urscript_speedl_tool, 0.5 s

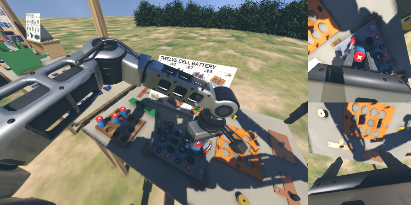R 462 278 166, 0 100 0, 8 0 100, 110. L 163 372 192, 0 100 0, -97 0 -25, 32. Base. Head 12 41. Camera 460, 0 65 76, 100 0 0

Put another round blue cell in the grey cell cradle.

speedl(in_tool([0.000, 0.000, 0.000, 0.00, 0.00, 0.00]), a=5) # right
rq_move(0) # right
speedl(in_tool([0.000, 0.001, 0.037, -0.01, 0.01, -0.01]), a=5) # left
rq_move(207) # left
set_base([0.000, 0.000, 0.000])
set_head([0.00, 0.00])
